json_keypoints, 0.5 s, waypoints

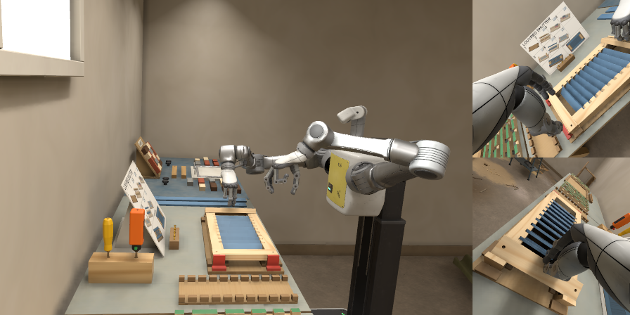R 606 1 939, 0 0 -100, 1 100 0, 0, tips 17 42 134, 26 58 136, 7 58 135, -11 43 71. L 483 398 1114, 0 0 -100, -98 21 0, 57, tips 13 -14 134, 26 -87 135, 7 -87 135, -11 -43 72. Base. Camera 845 1733 1475, -14 -97 -18, -99 13 6
{"right": {"points": [606.4, 1.2, 1058.7, 606.0, -8.8, 938.7, 606.2, 11.2, 938.7], "thumb": [17.1, 41.9, 134.4], "index": [25.5, 57.9, 136.0], "middle": [6.6, 58.1, 135.4], "ring": [-11.1, 43.3, 70.9]}, "left": {"points": [483.8, 398.3, 1234.2, 445.7, 406.1, 1114.3, 521.0, 390.1, 1114.1], "thumb": [12.6, -14.2, 134.1], "index": [25.6, -87.3, 135.2], "middle": [6.7, -87.4, 135.3], "ring": [-10.9, -43.3, 71.5]}, "base": [0.0, 0.0, 0.000]}

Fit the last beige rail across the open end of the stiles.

{"right": {"points": [606.8, -34.3, 1050.6, 606.2, -36.8, 926.7, 606.6, 23.6, 941.0], "thumb": [13.4, 20.3, 134.4], "index": [25.5, 80.5, 135.5], "middle": [6.6, 80.9, 135.3], "ring": [-11.1, 43.2, 71.0]}, "left": {"points": [483.7, 398.3, 1234.2, 445.1, 406.2, 1114.4, 521.4, 389.9, 1114.1], "thumb": [12.6, -14.1, 134.2], "middle": [6.7, -87.7, 135.3], "ring": [-10.9, -43.2, 71.6]}}
